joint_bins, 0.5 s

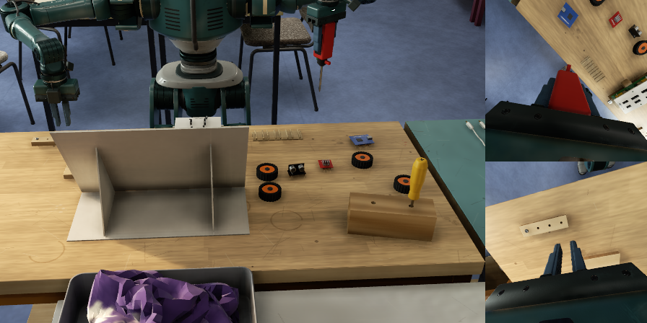R joints 71 78 -75 114 -95 88 34, 388 -369 90, 0 0 -100, -2 100 0, 17. L joints 42 96 -13 128 -67 110 75, 275 376 264, 0 0 -100, 58 -81 0, 42. Torso joints 404. Base. Camera 1806 93 844, -84 3 -54, 3 100 0

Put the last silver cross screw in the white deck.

110 165 123 112 132 100 78 39 128 128 128 128 128 128 128 74 128 128 128 128
